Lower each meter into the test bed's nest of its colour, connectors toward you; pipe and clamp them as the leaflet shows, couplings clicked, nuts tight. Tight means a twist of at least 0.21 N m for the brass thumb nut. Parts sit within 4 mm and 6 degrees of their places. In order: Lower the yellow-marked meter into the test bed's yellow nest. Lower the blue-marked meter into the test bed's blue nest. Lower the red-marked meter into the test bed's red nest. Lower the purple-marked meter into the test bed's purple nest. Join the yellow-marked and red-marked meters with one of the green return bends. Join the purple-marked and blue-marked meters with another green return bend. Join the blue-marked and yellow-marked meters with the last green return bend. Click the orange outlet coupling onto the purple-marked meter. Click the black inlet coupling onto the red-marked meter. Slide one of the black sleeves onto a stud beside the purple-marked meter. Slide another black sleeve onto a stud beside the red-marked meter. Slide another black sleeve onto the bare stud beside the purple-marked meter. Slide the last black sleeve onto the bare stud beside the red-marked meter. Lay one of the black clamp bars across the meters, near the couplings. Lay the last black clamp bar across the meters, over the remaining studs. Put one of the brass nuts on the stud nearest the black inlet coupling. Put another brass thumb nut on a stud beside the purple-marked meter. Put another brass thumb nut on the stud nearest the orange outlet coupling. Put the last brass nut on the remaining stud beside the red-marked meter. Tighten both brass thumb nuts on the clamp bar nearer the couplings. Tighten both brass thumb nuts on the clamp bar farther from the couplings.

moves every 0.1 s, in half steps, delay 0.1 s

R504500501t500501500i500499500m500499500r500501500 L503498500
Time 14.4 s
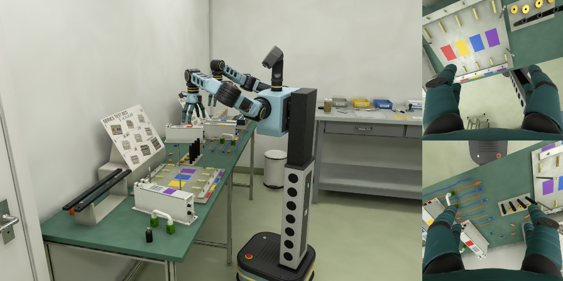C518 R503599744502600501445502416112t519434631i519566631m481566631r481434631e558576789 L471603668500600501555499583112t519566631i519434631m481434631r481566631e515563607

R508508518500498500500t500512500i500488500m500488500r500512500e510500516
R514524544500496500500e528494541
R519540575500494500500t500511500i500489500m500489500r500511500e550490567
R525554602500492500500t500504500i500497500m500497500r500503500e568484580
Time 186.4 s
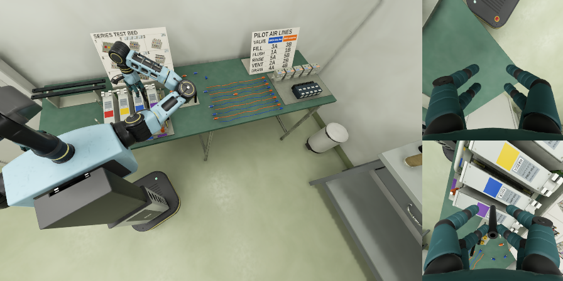C564 R412674406501600498432502573043t519470631i519529631m481513628r481487628e476651391 L314697332500600499457499410043t519529631i519470631m481471631r481529631e272649266

R370472427501528502500e383462557 Le501502502
R372472427501528502500e382444545
R372474427499528502500e382428532
R372474427499528502500e385416519
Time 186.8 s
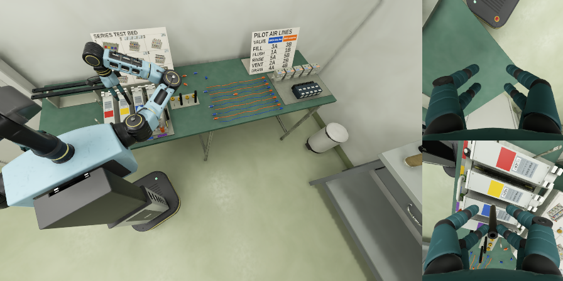C564 R393670395501600499443501582043t519470631i519529631m481513628r481487628e458644399 L313697332500600499457499410043t519529631i519470631m481471631r481529631e272650266

R375474428499528502500e387408506
R375474428501528502500e380418497
R375476428501530502500e374434489
R376480432501528502500e372450481
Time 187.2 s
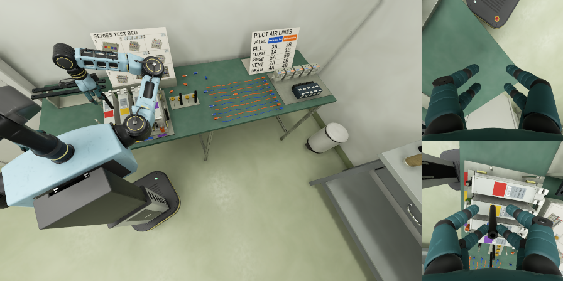C564 R376667385501600498455502589043t519470631i519529631m481513628r481487628e444633400 L313697332500600499457499410043t519529631i519470631m481471631r481529631e272649266

R393498440501524502500e391476482
R418518453499518504500e416494485
R449522469501512504500e452502491
hold
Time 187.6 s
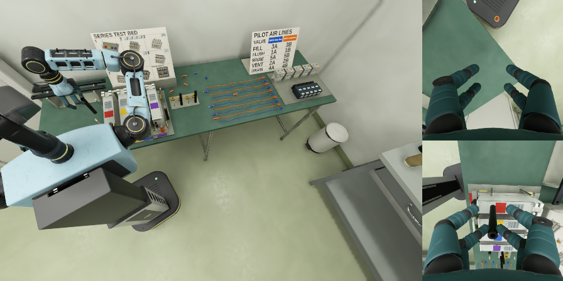C564 R358665376501600499467502594043t519470631i519529631m481513628r481487628e426628398 L313697332500600499457499410043t519529631i519470631m481471631r481529631e272649266

hold
hold
hold
hold
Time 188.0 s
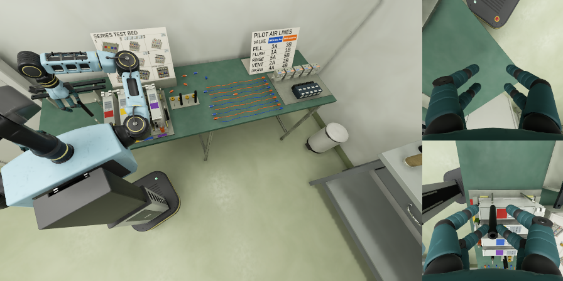C564 R355667374500600499470501595043t519470631i519529631m481513628r481487628e423628397 L313697332500600499457499410043t519529631i519470631m481471631r481529631e272649266

R497514497499500498500
R494526495499500496500
R494540495
R498544494
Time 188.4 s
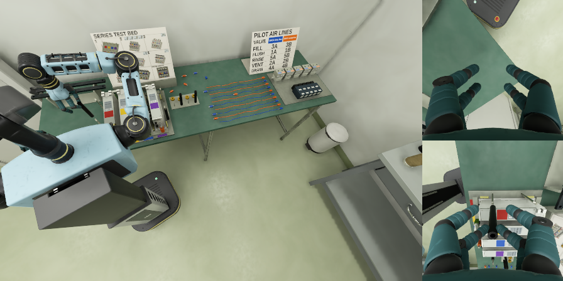C564 R354670373501600499470502595043t519470631i519529631m481513628r481487628e422628397 L313697332500600499457499410043t519529631i519470631m481471631r481529631e272649266

R501542498
R504538499
R504526499
hold
